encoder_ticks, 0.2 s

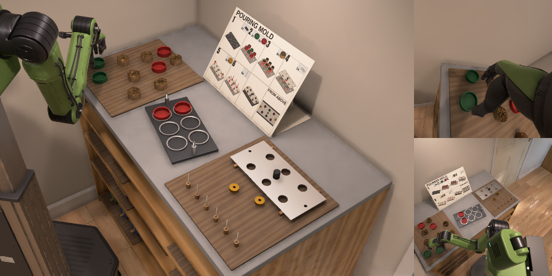R joints 12 -4 117 -93 -7, 511 -127 109, 0 0 -100, 99 11 0, 74, tips 15 2 124, 24 91 125, 6 92 125, -10 41 65. Torso joints 788. Base. Camera -889 -757 1120, 71 10 -69, 15 -99 1
2188,2002,3384,993,1972,74,15,2,124,24,91,125,6,92,125,-10,41,65,788,0,0,2048

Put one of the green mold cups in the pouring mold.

2155,2005,3349,1060,1976,75,15,2,124,23,92,125,6,92,125,-10,40,65,788,0,0,2048
